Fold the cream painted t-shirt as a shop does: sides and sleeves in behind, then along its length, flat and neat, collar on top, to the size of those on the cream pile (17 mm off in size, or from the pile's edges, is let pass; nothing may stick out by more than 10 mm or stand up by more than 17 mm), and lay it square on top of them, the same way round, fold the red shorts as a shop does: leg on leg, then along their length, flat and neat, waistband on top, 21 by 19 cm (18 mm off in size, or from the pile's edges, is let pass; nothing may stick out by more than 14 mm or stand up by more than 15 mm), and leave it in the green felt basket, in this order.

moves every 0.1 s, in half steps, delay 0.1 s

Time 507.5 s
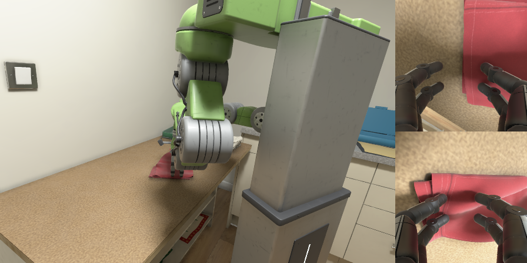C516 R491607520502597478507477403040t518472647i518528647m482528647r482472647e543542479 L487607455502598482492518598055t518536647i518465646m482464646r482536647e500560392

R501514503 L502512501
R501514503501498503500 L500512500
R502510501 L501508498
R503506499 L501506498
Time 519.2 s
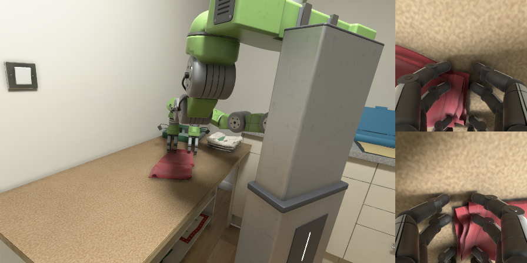C516 R503613533500600490503490401024t518479646i518519645m482522646r482480645e555552483 L473613532500600491497509600023t518520645i518481645m482478646r482519645e491541464

R501506494t500519492i500474488m500471488r500526488 L500504491t500481492i500526488m500530487r500473488
R501504494t500510497i500486495m500483494r500515494 Lt500490497i500514495m500518494r500485495
R502504492t500490506i500515508m500512506r500488506 L502504492t500510505i500485507m500492504r500514507
R502506492t500490505i500512507m500509505r500491505 L500504491t500508504i500490506m500495503r500509505
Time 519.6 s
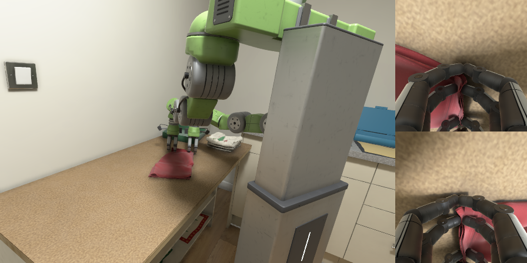C516 R503614533500600490503490401000t518490643i518504641m482509642r482490643e555552482 L473613532500600491497509600000t518509643i518495641m482488644r482508642e491542463

R503506490t500493504i500513506m500509505r500492504 L501506489t500507504i500488506m500494504r500511506
R503508490498500499500t500498501i500501501m500505503r500499501 L500504491t500501501i500498502m500497502r500500501
R503510490t500507498i500488496m500494499r500511496 L501506489t500493498i500510497m500506499r500489497
R503510490t500515494i500476489m500483493r500523490 L501508489t500484494i500522490m500517493r500477490
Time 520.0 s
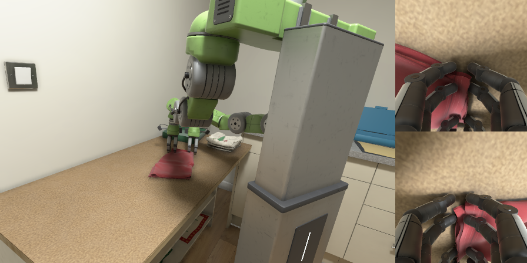C516 R503614532500600490503490401011t518485645i518512645m482510644r482486646e555552482 L473613531500600491497509600011t518515646i518487646m482489644r482516646e491543462

R502510488t500519491i500474486m500478489r500527486 L501508489t500481491i500527485m500523488r500470485
Rt500514494i500481490r500523489 Lt500489496i500515493m500517493r500478490
R501500498500500500500m500480491r500523489 L501498498500500500500t500488494i500517491m500520490r500475487
hold
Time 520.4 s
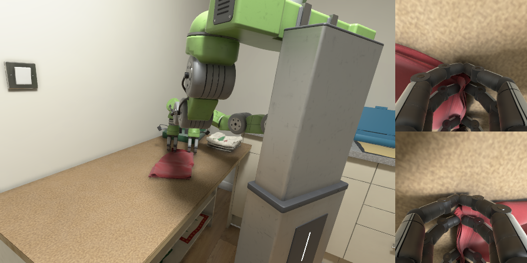C516 R503614531500599490503490401000t518493644i518503642m482507643r482491644e556553481 L473613531500600491497509600000t518507644i518497642m482492643r482510645e491544461

R501500498t500513493i500482490m500479490r500523488 Lt500487494i500518491m500521490
Rt500514493i500481489m500479489r500524487 Lm500521490r500476488
Ri500481490
Rt500494503i500508504m500507503r500495502 Lt500505502i500493504m500494503r500504502
R501500498t500499502i500503504 Lt500500502i500498504
R501496498501500498500t500500502i500502503m500506503r500496502 L501502494
